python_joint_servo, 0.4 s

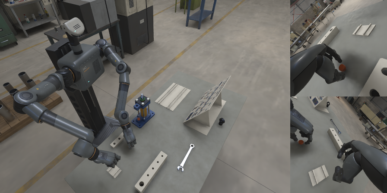R joints 92 102 -117 101 119 -26 -23, 539 -482 931, -1 0 -100, 94 34 0, 14, tips 17 26 108, 26 67 109, 6 44 75, -13 41 67. L joints 84 -7 -110 56 49 -32 77, 543 -290 807, 4 -4 -100, -77 64 -6, 18, tips 16 -23 123, 26 -70 125, 6 -44 75, -13 -40 67. Torso joints 663. Base. Camera 920 -744 1839, -32 64 -70, 92 40 -6
right.servo_j([1.605, 1.777, -2.049, 1.767, 2.084, -0.447, -0.398])
right.gripper.move(0.014)
right.move_thumb(0.017, 0.026, 0.108)
right.move_index(0.026, 0.067, 0.109)
right.move_middle(0.006, 0.044, 0.075)
right.move_ring(-0.013, 0.041, 0.067)
left.servo_j([1.465, -0.127, -1.920, 0.977, 0.857, -0.560, 1.346])
left.gripper.move(0.018)
left.move_thumb(0.016, -0.023, 0.123)
left.move_index(0.026, -0.070, 0.125)
left.move_middle(0.006, -0.044, 0.075)
left.move_ring(-0.013, -0.040, 0.067)
torso.move(0.663)
base.move(0.000, 0.000, 0.000)

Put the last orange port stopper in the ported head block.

right.servo_j([1.606, 1.779, -2.049, 1.767, 2.083, -0.449, -0.398])
right.move_thumb(0.017, 0.025, 0.108)
right.move_index(0.026, 0.067, 0.110)
right.move_middle(0.006, 0.044, 0.074)
right.move_ring(-0.013, 0.041, 0.066)
left.servo_j([1.459, -0.125, -1.917, 0.977, 0.847, -0.561, 1.347])
left.gripper.move(0.017)
left.move_index(0.026, -0.069, 0.125)
torso.move(0.662)
